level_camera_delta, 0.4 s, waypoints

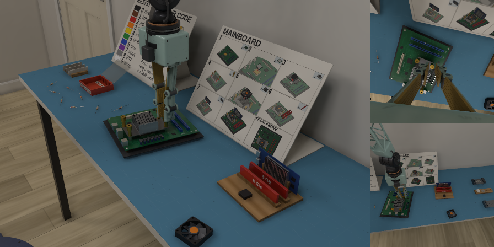R -59 542 982, 0 100 -1, 63 -1 -77, 22. Camera 632, 0 51 86, 100 0 0

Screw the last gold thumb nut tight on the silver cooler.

R499500500500500500478
